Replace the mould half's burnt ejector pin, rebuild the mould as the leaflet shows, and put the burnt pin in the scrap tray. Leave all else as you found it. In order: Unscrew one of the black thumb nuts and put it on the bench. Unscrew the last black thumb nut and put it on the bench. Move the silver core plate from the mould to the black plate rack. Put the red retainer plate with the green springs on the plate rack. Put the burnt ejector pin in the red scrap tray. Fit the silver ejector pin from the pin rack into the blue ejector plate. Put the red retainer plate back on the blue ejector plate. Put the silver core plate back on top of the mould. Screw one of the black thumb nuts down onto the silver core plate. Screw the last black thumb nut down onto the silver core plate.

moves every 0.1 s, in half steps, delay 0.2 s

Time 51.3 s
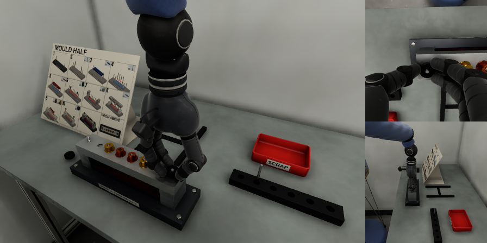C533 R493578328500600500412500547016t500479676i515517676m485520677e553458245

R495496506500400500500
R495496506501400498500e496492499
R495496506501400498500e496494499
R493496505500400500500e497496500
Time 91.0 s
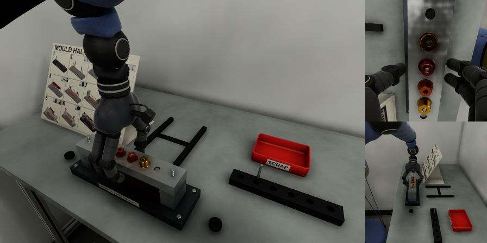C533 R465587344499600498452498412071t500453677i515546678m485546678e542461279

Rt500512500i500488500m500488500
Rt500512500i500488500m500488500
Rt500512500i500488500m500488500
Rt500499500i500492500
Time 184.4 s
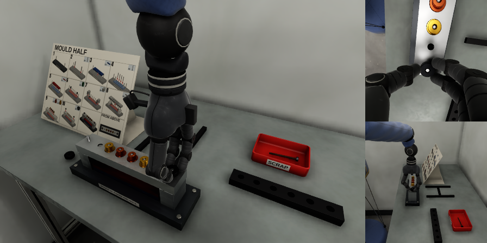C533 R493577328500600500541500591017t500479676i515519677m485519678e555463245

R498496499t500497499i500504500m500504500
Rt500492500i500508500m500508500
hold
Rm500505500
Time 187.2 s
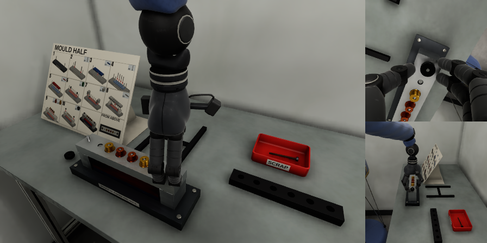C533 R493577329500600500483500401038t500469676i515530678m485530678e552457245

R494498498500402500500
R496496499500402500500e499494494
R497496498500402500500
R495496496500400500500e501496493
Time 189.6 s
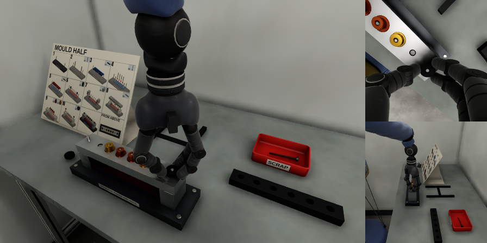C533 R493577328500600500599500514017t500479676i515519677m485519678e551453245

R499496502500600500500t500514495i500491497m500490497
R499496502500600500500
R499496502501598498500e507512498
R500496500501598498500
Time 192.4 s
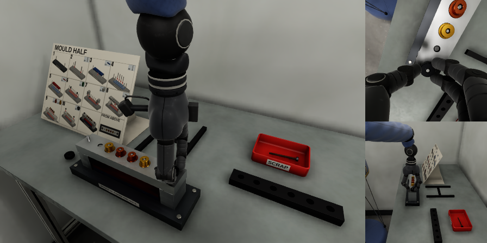C533 R493578328500600500522500598016t500480676i515519678m485519678e556464245

Rt500498500i500502500m500502500
Rt500498500i500503500m500503500
Rt500497500i500503500m500504500
Rt500492500i500509500m500509500
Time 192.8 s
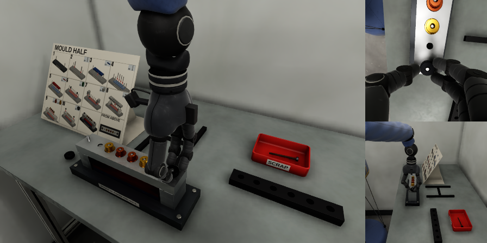C533 R494577328500600500544500590020t500478677i515521678m485520678e556463244

Rt500492500
R497498500501488498500i500505500
R498498499501452498500
R498496499498418499500e501500498
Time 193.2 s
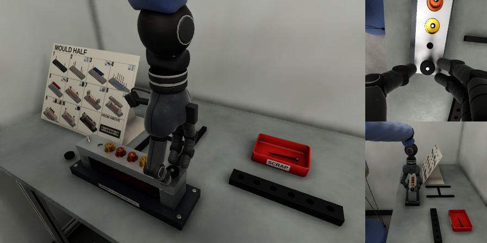C533 R494576328500600500543500590036t500470677i515529678m485528678e556463244

R498496499498404499500e500496497
R497498500500402500500
R498498499500402500500e501498493
R500498500500402500500
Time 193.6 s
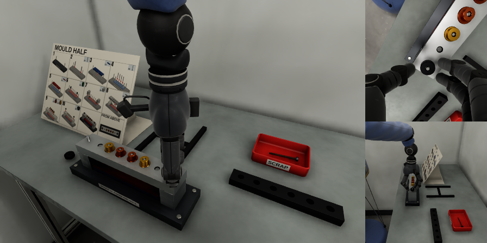C533 R494576328501600500487500599038t500469677i515530678m485529678e555462244

R500496500500402500500e498496496
R499496502500404500500
R499496502500404500500e498496496
R497498500500404500500
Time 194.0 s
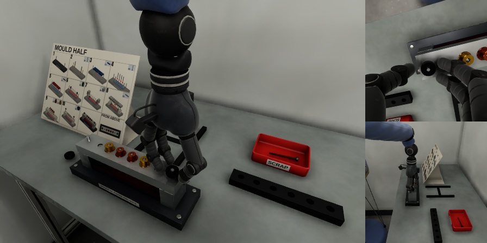C533 R494577328500600500424500565038t500469677i515530678m485529678e555461244

R499496502501402498500
R499496502501402498500e498496499
R496498502498402499500
R496498502498402499500e498496503
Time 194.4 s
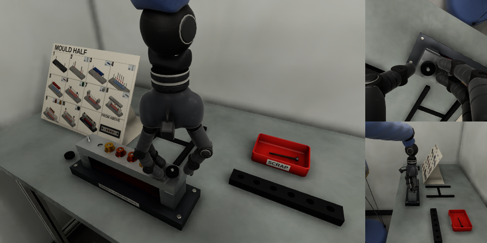C533 R494576329500600501400500500038t500469677i515530678m485529678e555461244

R496498502500402500500
R494496501500402500500e498494496
R494496501500400500500
R494496501500400500500e498494499
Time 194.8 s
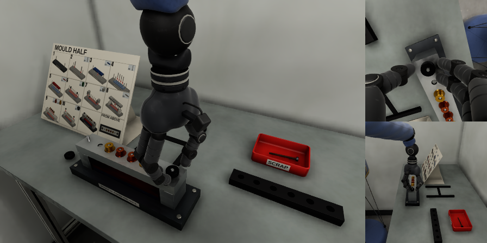C533 R494577329500600500425500433038t500469677i515530678m485529678e554459245

R494498501500402500500
R496498499500402500500e500498497
R496498499500402500500
R496496499500402500500e498494496
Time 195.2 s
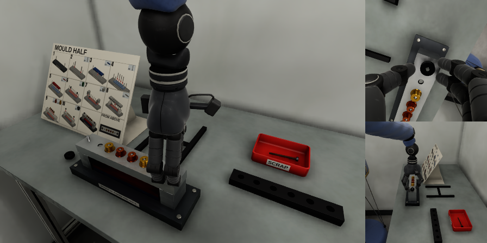C533 R493576329500600500489500401038t500469677i515530678m485529678e553457245

R494496498500402500500
R494498498500402500500e499494494
R497498498500400500500
R497496498500400500500e501496493
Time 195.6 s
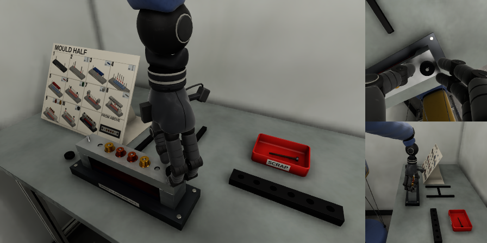C533 R493576329500600500558500418038t500469677i515530678m485529678e552455246

R497496498500402500500
R497498498500402500500e499496494
R497498498500402500500t500501500i500499500m500499500
R497500498500426500500t500509500i500491500m500490500
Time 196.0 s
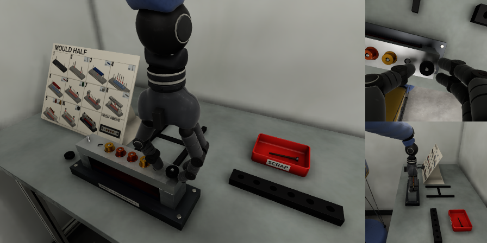C533 R493576329500600500597500478038t500469677i515530678m485529678e551453245

R497504498500464500500t500512500i500488500m500487500
R496504499500490500500t500512500i500488500m500487500
Rt500501499i500499499m500499499
Rt500504498i500499499m500498498
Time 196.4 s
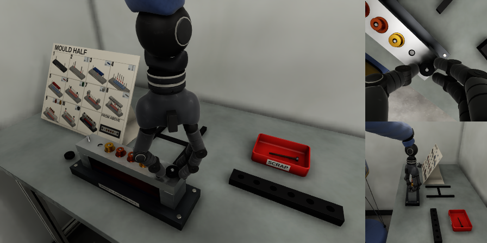C533 R493577328500600500598500521021t500477677i515521678m485520679e551453245

Rt500509496i500495497m500494497
Rt500513495i500491497m500490496
R498496499500524500500e501500496
R497496500501564498500t500513495i500490497m500489496
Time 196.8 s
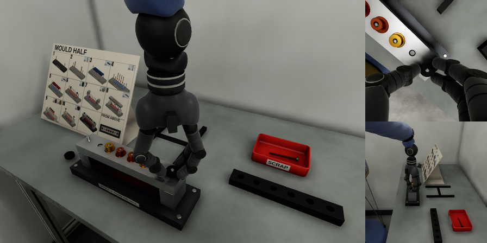C533 R493577328500600500598500521018t500479676i515520677m485519678e551453245

R499496502501590498500i500491497m500490497e507510498
R499496502500598500500
R499496502500600500500e507510498
R500496503500600500500
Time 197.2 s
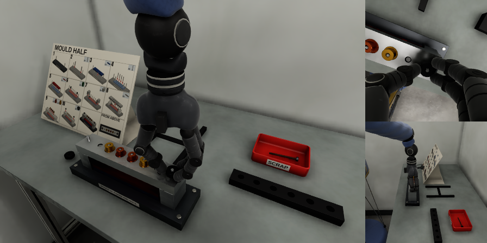C533 R493578329500600500598500483016t500479676i515519677m485518677e551454246

R500496503501598498500e505510497
R502496501501598498500
R500496500501600498500e507510495
R500496500500600500500
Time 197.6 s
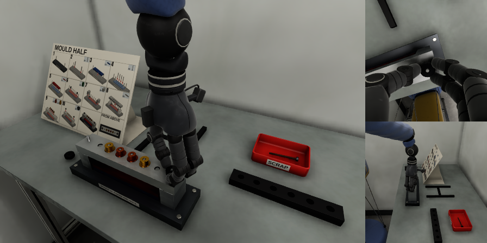C533 R493578329500600500555500416016t500479676i515519677m485519678e552455246

R500496500500598500500e507510495
R500496500500598500500
R501496498501600498500e507510495
R501496498501600498500
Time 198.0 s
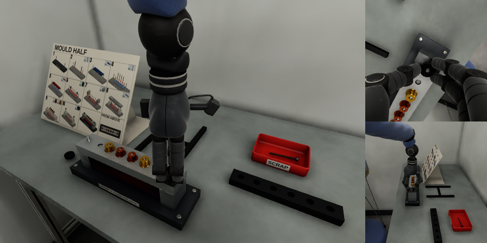C533 R493578329500600500485500401016t500479676i515519677m485519678e552457246

R500496497500598500500e505510494
R500496497500598500500
R500496497500598500500e505510494
R497498498500600500500t500509497i500493498m500491497
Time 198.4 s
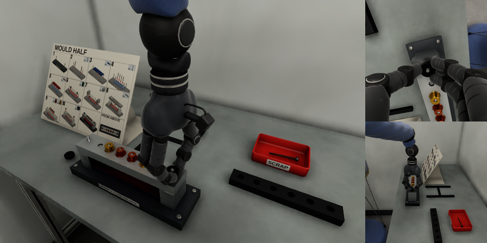C533 R494577329500600500423500437010t500483675i515516676m485516677e553459245

R497498498500600500500e505510497
R496498499500598500500
R496498499500598500500
R496498499500600500500e507512495
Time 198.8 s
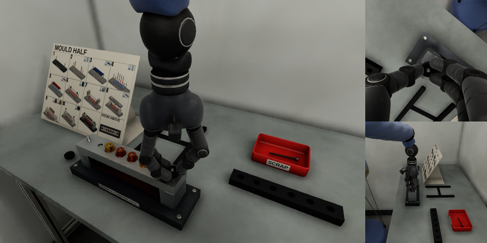C533 R494577329501600500400501504009t500485674i515516677m485517678e554460244

R496500499500600500500
R496500499502600501500e505512494
R497502500502600501500
R500498500500476500500t500511496m500486494
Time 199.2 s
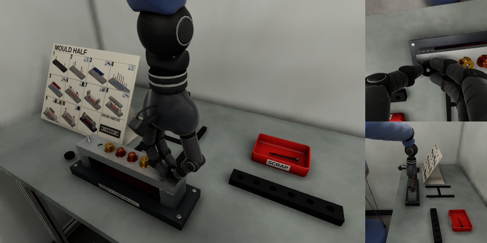C533 R494577328501600499428501569011t500483675i515516677m485519678e555461245

Rt500508498i500498499m500486495
Rt500504499i500501500m500489496
Rt500501500i500501500m500493498
hold
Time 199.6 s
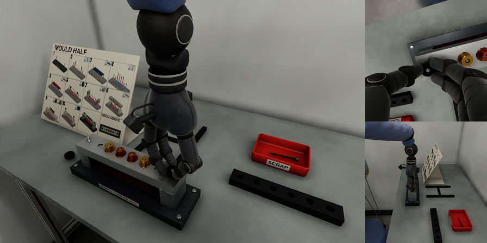C533 R494576328501600499428501569012t500483675i515517677m485519678e555462245

R497496498500500500500
Ri500498499
Rm500494498
hold
R497498498i500499500
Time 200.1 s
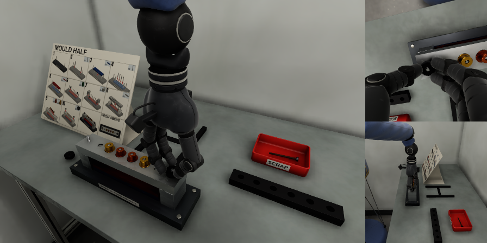C533 R494576328501600499428501569013t500482675i515518677m485519678e555462245

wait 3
R498500499m500495498
R498504499501498498500t500501500m500498499
Rt500499500i500501500m500501500
R498502499500498500500t500498500i500502500m500502500
Rt500496500i500504500m500503500
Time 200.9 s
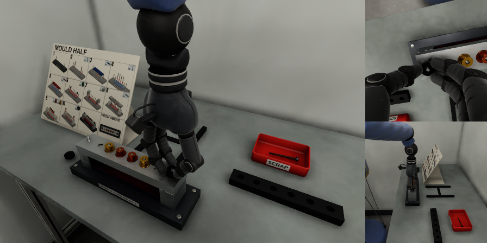C533 R494576328501600500427501568013t500482675i515517677m485520678e555462244

R498498499t500495500i500505500m500504500
R497484500t500487501i500513501m500512500e491478493
R496466502500498500500t500488501i500516501m500514500e480452487
R485456506500492500500t500490501i500511501m500509500
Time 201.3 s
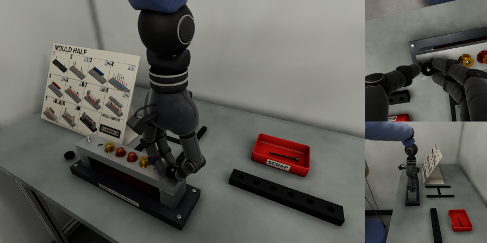C533 R494576328501600500427501568022t500478675i515521677m485523678e555462244

R472462513500484500500i500504500m500503500
R450480525500470500500
R430494534500456500500e472478562
R413498543500446500500e461474582
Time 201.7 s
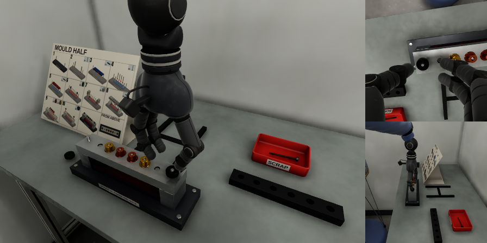C533 R490569330501600500421501561045t500466676i515534678m485534678e551454244

R402496547500440500500e454474591
R398496549500438500500e450476593
R401496549500436500500e448482589
R402496550500436503500e447486583
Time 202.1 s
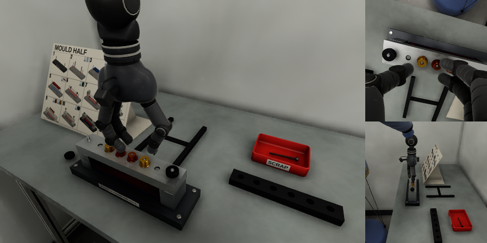C533 R472569340501600500403501525045t500466676i515533678m485534678e542447262

R403498549500438503500e447494583
R398496549502438501500e449506587
R396498548502438501500e442504587
R396498548502436501500e433496579
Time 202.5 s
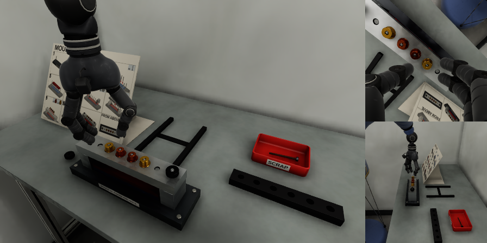C533 R451569350501600499402501479045t500466676i515533678m485534678e529443282

R397498547500436503500e428492573
R399500545499438502500
R404502544502440501500
R418514540502448501500
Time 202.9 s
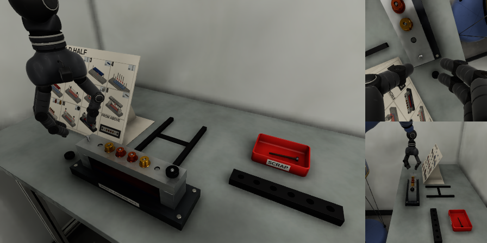C533 R430569361501600499423500437045t500466676i515533678m485534678e513441300

R437528532502460501500e449512552
R460550522502474501500e467524545
R477564510502484501500e485538539
R489558504
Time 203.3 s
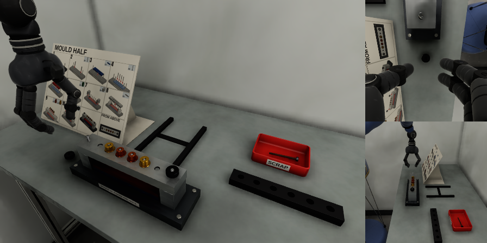C533 R415572368501600499447500415045t500466676i515533678m485534678e498441313

R499540502
R500520500
hold
hold
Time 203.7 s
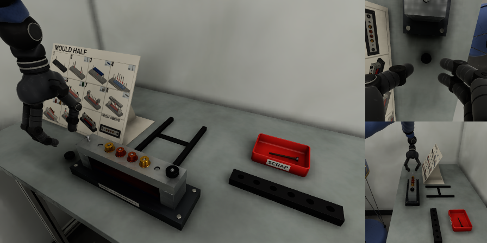C533 R413585370500600500453500412045t500466676i515533678m485534678e496448320

hold
R496514499
R496532499
R496554502
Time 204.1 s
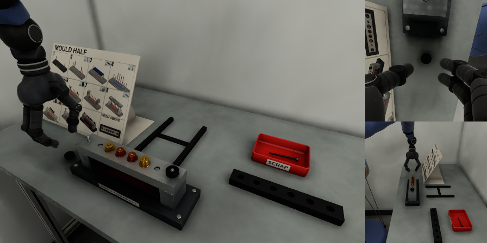C533 R412585370500600500453500412045t500466676i515533678m485534678e496449320

R499564504e499542527
R499558502
R497544500
R497532500
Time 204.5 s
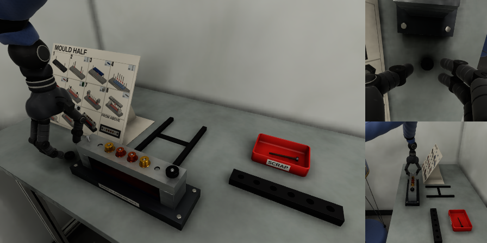C533 R412597371500600500453500412045t500466676i515533678m485534678e496455325

R497522498
R497510498
hold
Rt500508500i500492500m500492500
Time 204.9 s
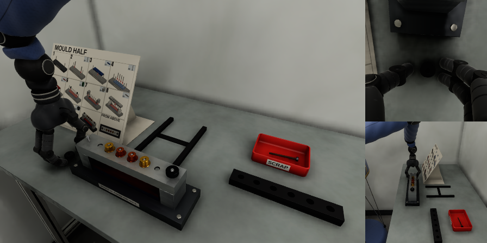C533 R412603371500600500453500412045t500466676i515533678m485533678e495461328

Rt500511500i500489500m500489500
Rt500512500i500489500m500488500
Rt500512500i500489500m500488500
Rt500511500i500489500m500489500
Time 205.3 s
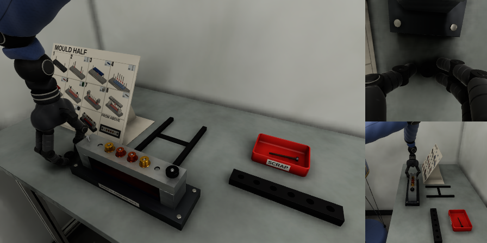C533 R412603371500600500453500412030t500473676i515526678m485526678e495461328

Rt500504498i500497499m500497499
R497502498t500509496i500494497m500494497
Rt500514493i500491495m500491495
Rt500513495
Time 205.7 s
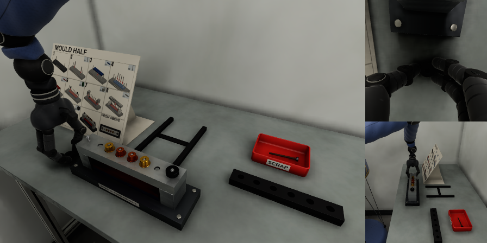C533 R412603371500600501453501412018t500479677i515520679m485519679e495461328

R497490498t500514495i500490497m500490497
R497472498t500513495
R496456499500492500500
R497446498500476500500e496460479
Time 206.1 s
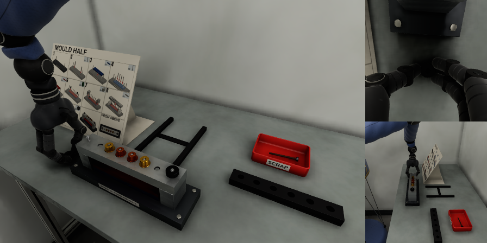C533 R412602371500600500453500412016t500480676i515520677m485519677e495461328

R497442498500454500500e493448474
R497436500500430500500e491442470
R497434500500414500500e487440467
R498432499498406499500e484438465
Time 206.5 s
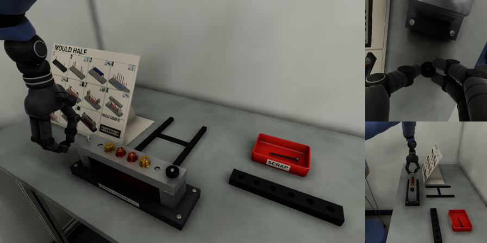C533 R412591370500600501476501403016t500480676i515520678m485519678e495452324

R500432497498402499500e484440462
R500434497500402500500e485442460
R504440495500402500500e489444459
R517456488500402500500e496454459
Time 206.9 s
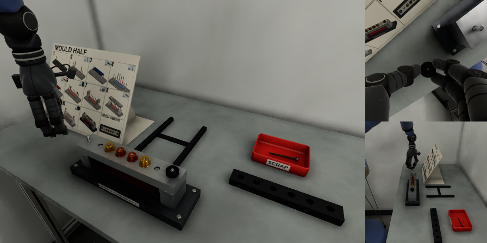C533 R412577370500600500544500410016t500480676i515520678m485519678e491438316

R528474484497402500500e506464459
R539488480498404499500e514472463
R543494478500406500500e518476464
R546496477500408500500e520478462
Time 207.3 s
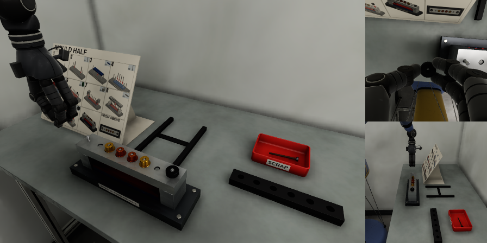C533 R417569367500600500592500462016t500480676i515520678m485519678e490427307

R545500475500408500500e517480462
R545500475498408499500
R544500476498412499500t500512496i500489496
R540498478500420500500
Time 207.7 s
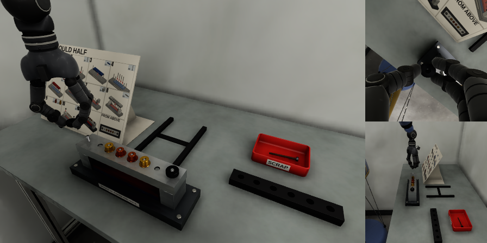C533 R428569362500600500596500529016t500480676i515520678m485519678e493422298

R531498483500440500500e511488476
R521498489498460499500e501490486
R507498495498478499500
hold
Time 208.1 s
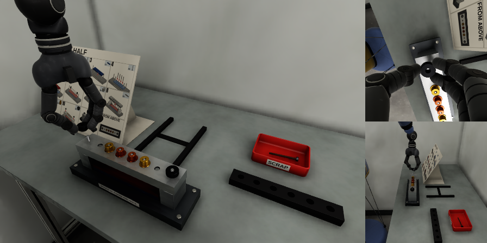C533 R436570359500600500569500572016t500480676i515520678m485519678e496419292

hold
R498498499501500498500
R498500499501492498500
R498504499500482500500
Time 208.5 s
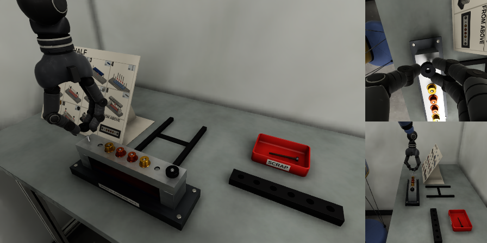C533 R436570358500600499564500577016t500480676i515520678m485519678e496418291

R500508500500478500500
R500508500500478500500
R497508500500484500500
R496508499500492500500
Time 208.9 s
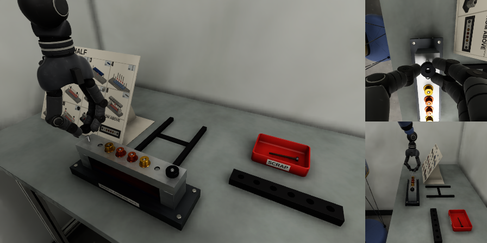C533 R437571358500600500554500584016t500480676i515520678m485519678e496418291

R496508499
R496508499
R497508500
R498508499
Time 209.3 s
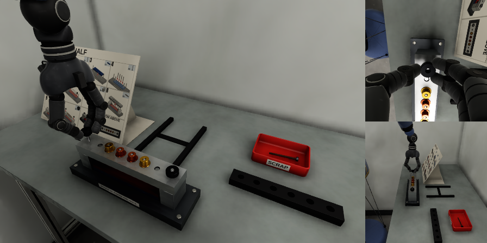C533 R437574358500600500549500587016t500480676i515520678m485519678e496419293

R498508499
R498508499
R498508499
R498508499
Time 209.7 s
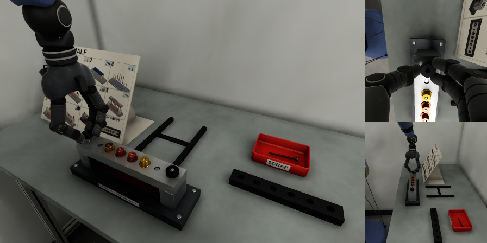C533 R437576358500600500549500587016t500480676i515520677m485519678e496420294

hold
hold
hold
R497500500500538500500e508508503
R497500500500578500500
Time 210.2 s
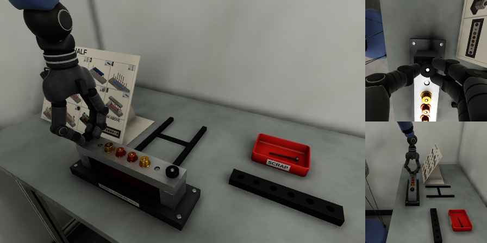C533 R437577358500600500549500587016t500480676i515519677m485518677e496421295

R499500502500596500500e550548511
R498498503500600500500
R499500502500600500500
R498500503501600498500
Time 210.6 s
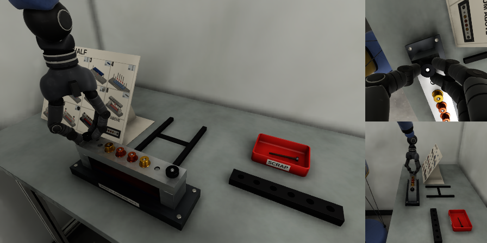C533 R437577358500600500582500557016t500480676i515519677m485519677e501425296

R499500502501600498500
R499500502500600500500e521524506
R500500503500600500500
R500500503500600500500
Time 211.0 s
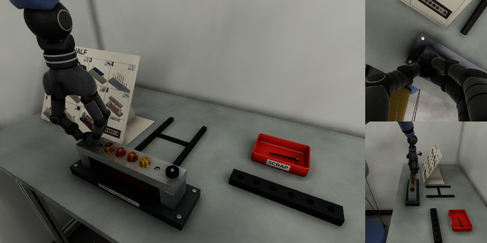C533 R436577359500600500599500488016t500479676i515518677m485518677e507432298

R502500501500600500500e518524506
R502500501498600499500
R502500501500600497500
R502500501501600498500e516522502
